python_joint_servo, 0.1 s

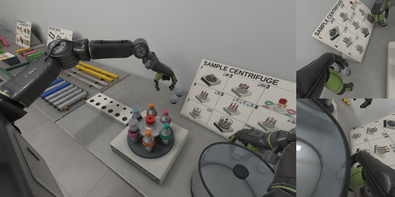R joints 87 41 -86 36 123 -79 -77, 609 -355 37, 0 0 -100, 37 93 0, 25, tips 15 25 124, 24 63 125, 6 66 125, -10 40 65, -21 40 59. L joints 111 16 -109 62 111 -51 4, 634 25 159, 0 0 -100, -77 64 0, 48, tips 15 -15 124, 24 -79 125, 6 -79 125, -10 -40 66, -22 -40 59. Torso joints 329. Base. Camera 164 -307 550, 57 54 -62, 67 -74 -3
right.servo_j([1.514, 0.715, -1.497, 0.630, 2.146, -1.386, -1.345])
right.gripper.move(0.025)
right.move_thumb(0.015, 0.025, 0.124)
right.move_index(0.024, 0.063, 0.125)
right.move_middle(0.006, 0.066, 0.125)
right.move_ring(-0.010, 0.040, 0.065)
right.move_little(-0.021, 0.040, 0.059)
left.servo_j([1.933, 0.282, -1.901, 1.090, 1.940, -0.897, 0.067])
left.gripper.move(0.048)
left.move_thumb(0.015, -0.015, 0.124)
left.move_index(0.024, -0.079, 0.125)
left.move_middle(0.006, -0.079, 0.125)
left.move_ring(-0.010, -0.040, 0.066)
left.move_little(-0.022, -0.040, 0.059)
torso.move(0.329)
base.move(0.000, 0.000, 0.000)

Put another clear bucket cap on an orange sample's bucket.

right.gripper.move(0.009)
right.move_thumb(0.017, 0.046, 0.118)
right.move_index(0.022, 0.054, 0.123)
right.move_middle(0.006, 0.056, 0.121)
right.move_ring(-0.010, 0.040, 0.063)
right.move_little(-0.021, 0.040, 0.056)
left.move_thumb(0.015, -0.016, 0.124)
left.move_ring(-0.010, -0.040, 0.065)
